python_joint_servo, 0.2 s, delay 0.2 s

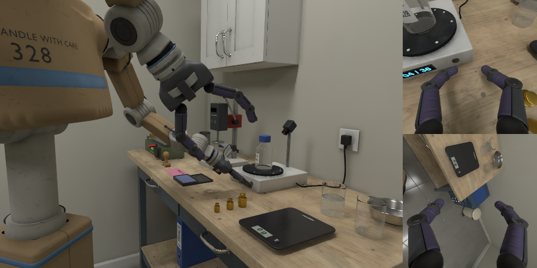R joints 86 17 -82 107 -64 -30 149, 452 12 306, 48 48 -74, 77 18 61, 99, tips 0 -58 146, 0 57 147. L joints -8 40 -18 88 15 -36 144, 425 529 50, 70 38 -61, 48 -88 0, 45, tips 0 30 146, 0 -31 147. Torso joints 720. Camera 558 -469 380, -29 94 -15, 95 30 1
right.servo_j([1.493, 0.294, -1.433, 1.860, -1.113, -0.528, 2.602])
right.gripper.move(0.099)
right.move_thumb(0.000, -0.058, 0.146)
right.move_index(0.000, 0.057, 0.147)
left.servo_j([-0.148, 0.704, -0.318, 1.530, 0.267, -0.635, 2.508])
left.gripper.move(0.045)
left.move_thumb(0.000, 0.030, 0.146)
left.move_index(0.000, -0.031, 0.147)
torso.move(0.720)

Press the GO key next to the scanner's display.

right.servo_j([1.492, 0.293, -1.433, 1.856, -1.112, -0.527, 2.599])
right.gripper.move(0.100)
right.move_thumb(0.000, -0.059, 0.146)
right.move_index(0.000, 0.058, 0.147)
left.servo_j([-0.252, 0.743, -0.286, 1.753, 0.331, -0.769, 2.468])
left.gripper.move(0.090)
left.move_thumb(0.000, 0.054, 0.146)
left.move_index(0.000, -0.054, 0.146)
